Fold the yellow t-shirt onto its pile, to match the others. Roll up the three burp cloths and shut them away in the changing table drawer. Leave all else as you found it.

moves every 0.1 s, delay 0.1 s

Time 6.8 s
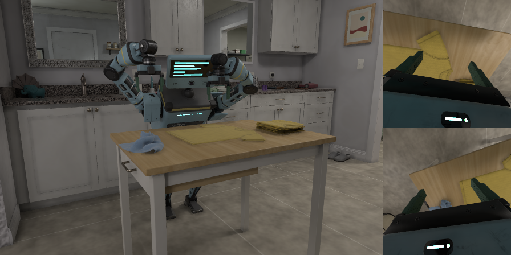C511 R448516579500600500592500540110e390486623 L538529614500600500592500540110e591510657

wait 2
R500501500 L500501500
Re499497500 Le501499501
hold
Re498494500 Le502496501
Re497493500 Le502496502
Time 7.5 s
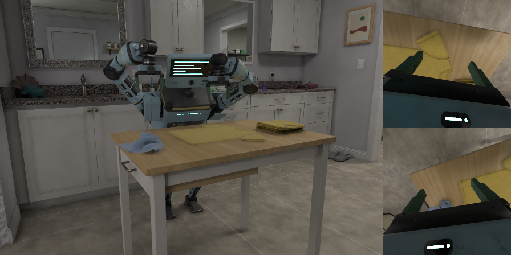C511 R448516579500600500592500540110e390485624 L538530614500600500592500540110e591509658

Re497491500 Le502494502
Re497492500 Le502495502
Re497490500 L500501500e502494503
R500501499e497489500 Le502493503
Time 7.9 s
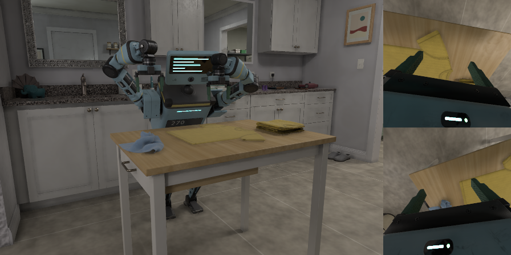C511 R448516579500600500592500540110e388481624 L538530614500600500592500540110e592507659

Re497487500 Le502492503
R500501500e496486500 Le502491503
Re496486500 Le502490504
Re497485500 Le502490504
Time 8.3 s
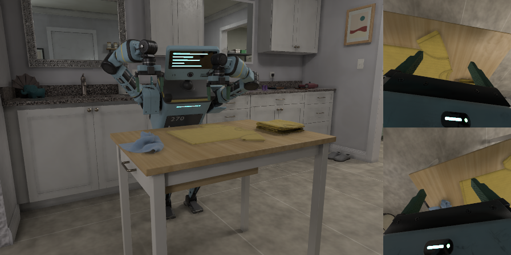C511 R448516579500600500592500540110e387475624 L538530614500600500592500540110e593503660

Re497484500 Le502490504
Re497483499 Le502489504
Re497483499 Le502488504
Re498483499 Le502488504
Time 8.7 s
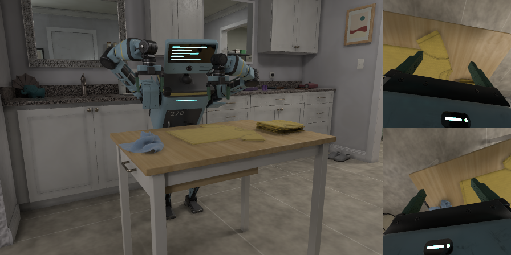C511 R448516579500600500592500540110e385467624 L538530614500600500592500540110e594498662

Re498483499 Le501489504
Re498483499 Le501489504
Re499483499 Le501488504
Re499484499 Le501489503
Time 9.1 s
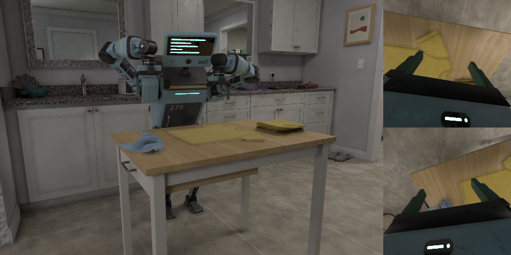C511 R448516579500600500592500540110e385460623 L538530614500600500592500540110e594492664

Re499485498 Le501490503
Re499484498 Le500489503
Re500484498 Le500488503
Re500485498 Le500489503
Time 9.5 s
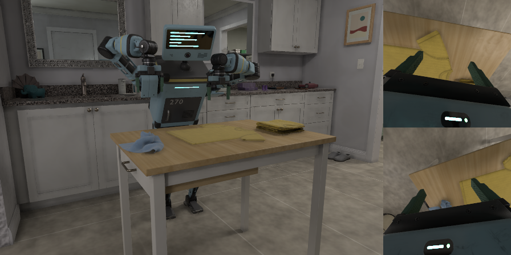C511 R448516579500600500592500540110e385453622 L538530614500600500592500540110e595488665

Re500485498 Le500489502
Re501485498 Le500490502
Re501486497 Le500490502
Re501486497 Le500490502
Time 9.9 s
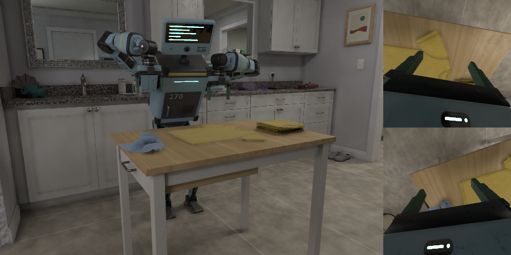C511 R448516579500600500592500540110e385447621 L538530614500600500592500540110e594483666

Re501486497 Le500489502
Re502485497 Le500489502
Re502485497 Le499489502
R500499500e502485497 Le499489502
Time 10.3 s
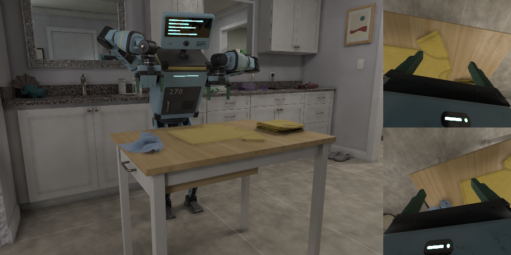C511 R448516579500600500592500540110e386440620 L538530614500600500592500540110e594478667

Re502486497 Le499489502
Re503486497 Le499489502
Re503487496 Le498489502
Re502488497 L500499500e498490502
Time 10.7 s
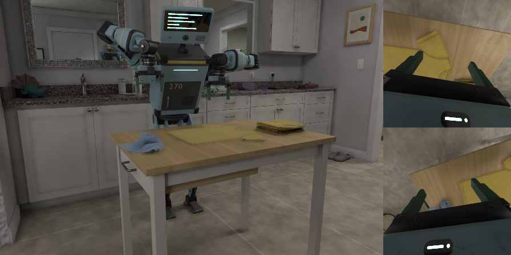C511 R448516579500600500592500540110e387434618 L538530614500600500592500540110e594474668

Re502490498 Le499492501
Re502492498 Le499494501
R500499500e502492498 Le499494501
R500498500e502493499
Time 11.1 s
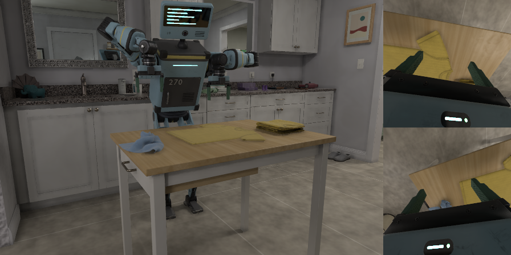C511 R448516579500600500592500540110e388430617 L538530614500600500592500540110e593470668

Re501495499 L500499500e499496501
Le499496501
hold
R500499500
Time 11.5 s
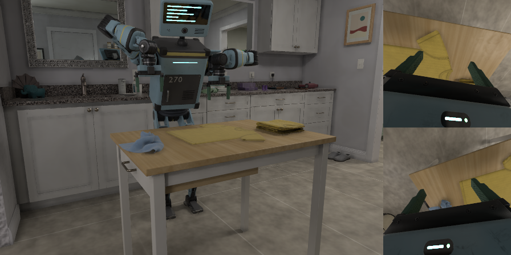C511 R448516579500600500592500540110e389428616 L538529614500600500592500540110e593469668

hold
hold
hold
hold
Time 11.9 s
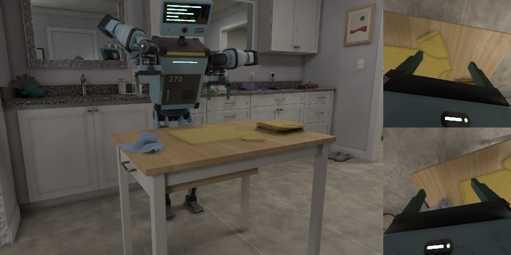C511 R448516579500600500592500540110e389428617 L538530614500600500592500540110e593469668

B501499500
B507495502
B516488505
B525480508
B532474510
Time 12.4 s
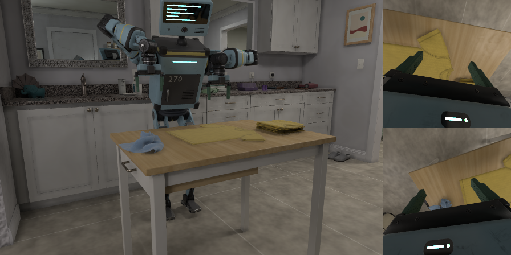C511 R448515572500600500591500541110e388428608 L538529608500600500591500541110e591469663

B538470512
B540469513
B540469513
B538471512
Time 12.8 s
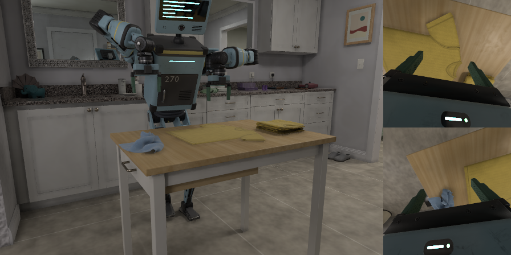C511 R448516552500600500590500544110e387428584 L537530591500600500590500544110e588469646

B533475510
B525481508
B515487505
hold
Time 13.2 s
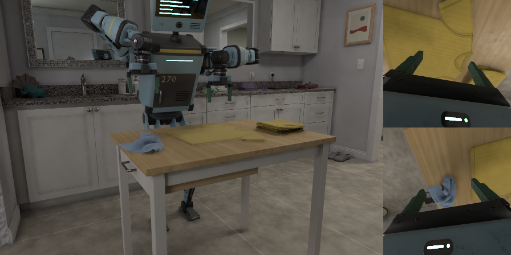C511 R449516534500600500588500547110e387428568 L536530576500600500588500547110e586469635

hold
hold
hold
hold
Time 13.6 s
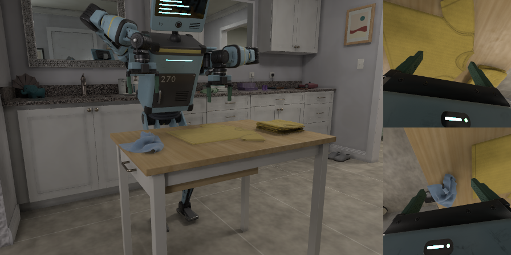C511 R449515535500600500588500547110e387428568 L536529577500600500588500547110e586469635

hold
hold
hold
R500500500
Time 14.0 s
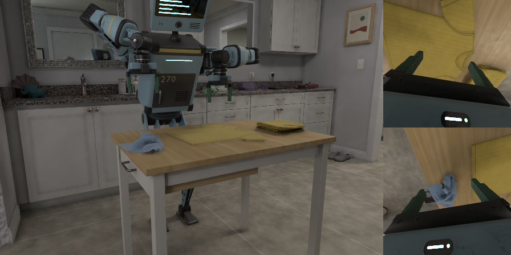C511 R449516535500600500588500547110e387428568 L536529576500600500588500547110e586469635

hold
hold
R499500500
R496499499
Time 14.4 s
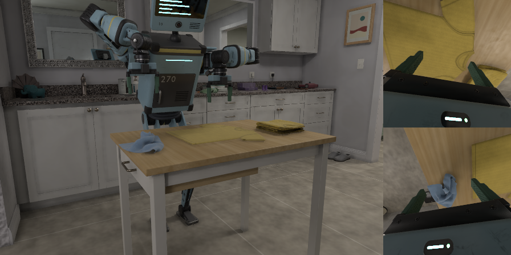C511 R449516535500600500588500547110e387428568 L536529576500600500588500547110e586469635

R492499497
R488499496499500499500
R484500495e487500506
R480500495499501499500e485500508
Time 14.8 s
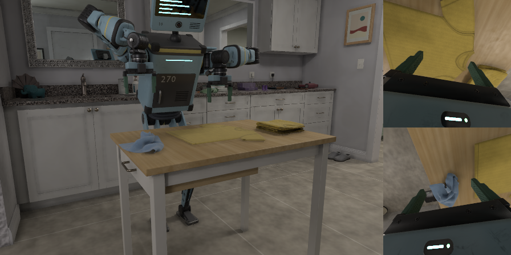C511 R444516533501600499588500547110e383429569 L536529576500600500588500547110e586469635

R477500495499501498500e481502509
R474502496500500498500e478505510
R472503496500500498500e476507511
R471505498500500497500e474510513
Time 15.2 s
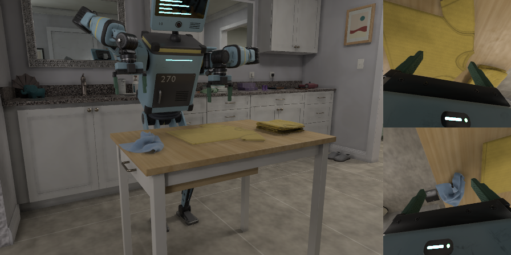C511 R433516531504600499589497546110e373431574 L536530576500600500588500547110e586469635

R470507500500499496500e472512514
R471511503501498496500e472515514
R473513505501498495500e471519515
R475518508501497494500e471523516
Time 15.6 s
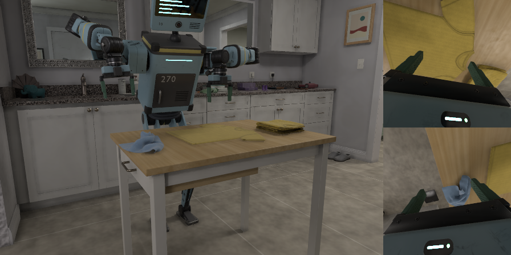C511 R419521532513599500587489549110e360438580 L536530576500600500588500547110e586469635

R480520510501496493500e473526515
R486523513502495492500e475531514
R492525515502493492500e479534512
R498527516502492491500e482536511
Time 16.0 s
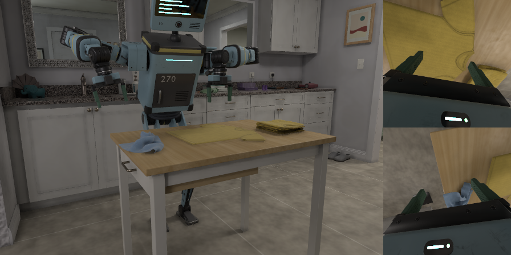C511 R413532538525597504580477556110e349451586 L536530576500600500588500547110e586469635

R505525515502492491500e486537508
R511524515502492491500e490537505
R516522514502491491500e495536503
R519520512501491492500
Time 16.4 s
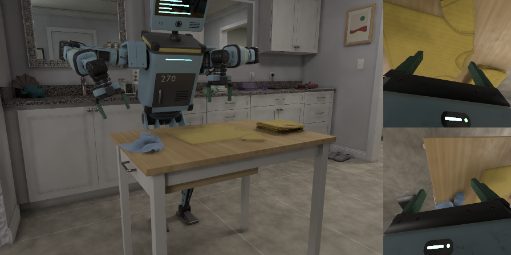C511 R418541544536593510569466564110e344467589 L536529576500600500588500547110e586468635

R522518510501491493500
R525514509500491494500e505531495
R528512508500490494500e509523489
R532509508500488494500e513522486
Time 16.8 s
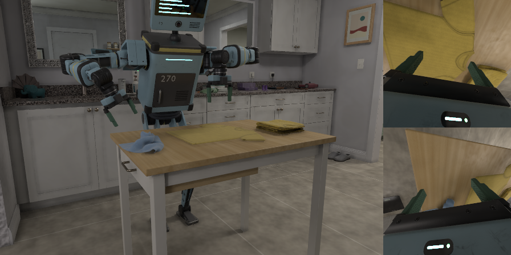C511 R427548548542589516557460572110e346481587 L536529576500600500588500547110e586469635

R535508509500487495500e516525484
R534506507498487496500e518520484
R534506508498486496500e520519482
R535502507497485497500e522514480
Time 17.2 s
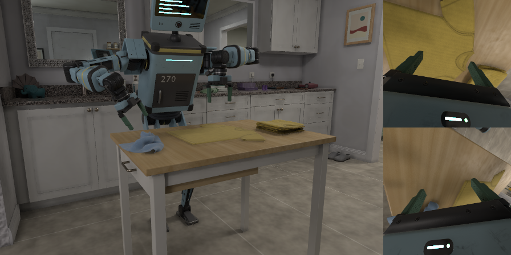C511 R443550551544586524537458583110e354491579 L536529576500600500588500547110e586469635

R534502508497485498500e524512479
R533498507495484499500e525506479
R532498507495484500500e527503478
R530497506494484501500e528500478
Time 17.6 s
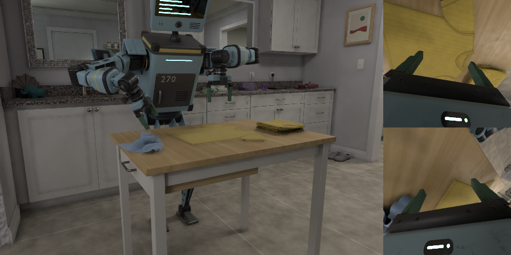C511 R457551555539587529516463591110e365494570 L536529576500600500588500547110e586469635

R527497505494484501500e528497479
R525495504493484502500e527493480
R522495503492484503500e527489481
R519495502492485504500e526487483
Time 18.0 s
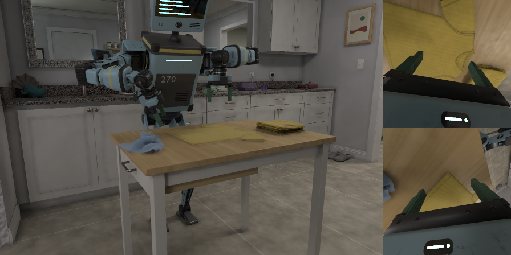C511 R468549557529591528493473596110e378492561 L536529576500600500588500547110e586469635

R516494500492487504500e525486485
R514494499492487504500e524484487
R511494498492488505500e523483488
R509494497492489505500e521482490
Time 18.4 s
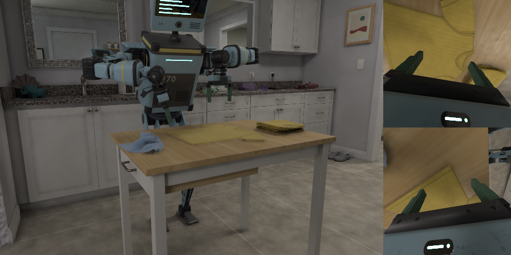C511 R475546557518596521475484596110e389485555 L536529576500600500588500547110e586469635

R507495496492490505500e519483491
R506493495492490505500e518482493
R505494495493491505500e517484494
R504493494493493504500e515483496
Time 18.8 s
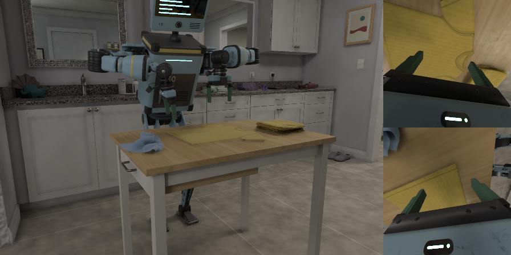C511 R478543555509599511462493592110e397477552 L536529576500600500588500547110e586469635

R502496495494494504500e512486497
R502494494494495504500e511487497
R501497495495496504500e509490498
R501496496496496503500e507491499
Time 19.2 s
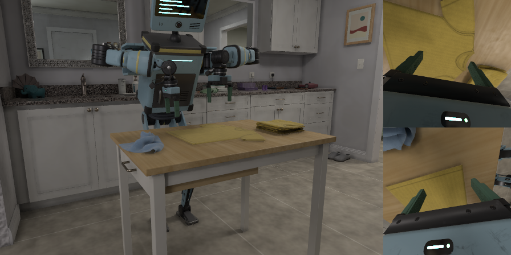C511 R478542552502600503455498589110e401472551 L536530576500600500588500547110e586469635

R501496496497497502500e505492499
R500499498e503496499
R500499499499499500500
hold
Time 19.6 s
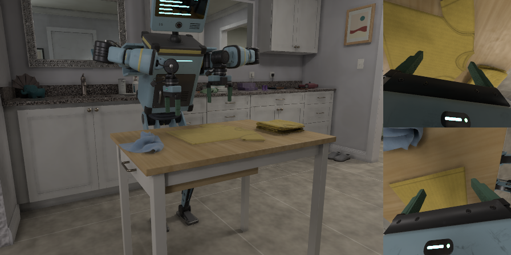C511 R478541551500600500452500588110e403469551 L536529576500600500588500547110e586469635

hold
R500500500
hold
R500500500500500500494 L501501501500498500494
R500502500 L503504502500491500500
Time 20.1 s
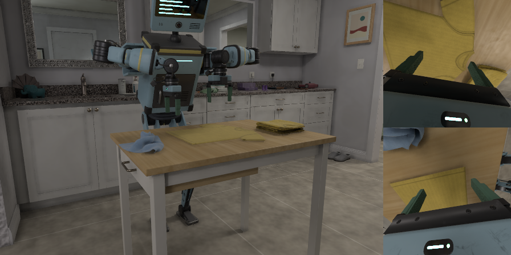C511 R478541551500600500452500588104e403469551 L536530576500600500588500548105e587469635

R500504500500500500495 L504507504500485500494
R501505500 L505508505500482500500
R501504500500500500495 L506508505500482500495
R500504500 L507508505500482500500
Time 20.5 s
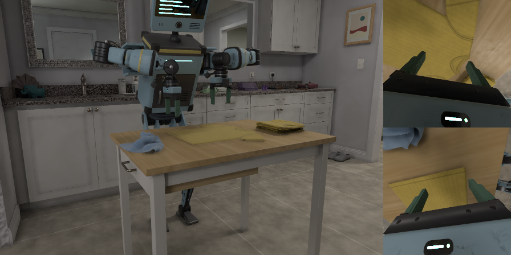C511 R479543551500600500452500588094e403470551 L538533578500600500573500568094e588471637

R500505500500500500495 L506508506500482500495
R500505500 L507508506500482500500
R500505500500500501496 L507509506500482500496
R500505500 L507509505500483500500
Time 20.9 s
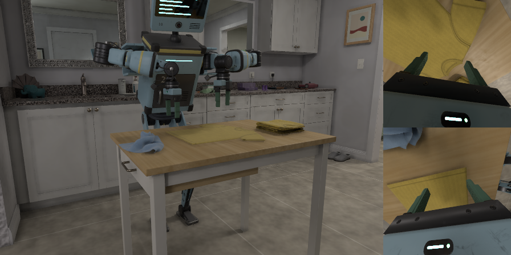C511 R479545551500600500452500588085e404472551 L541537581500600500552500586085e591473640

R500505500500500500496 L507509505500483500496e504501506
R500505500 L507509506500482500500
R500505500500500500496 L507509506500482500495
R500506500 L508511507500482500500
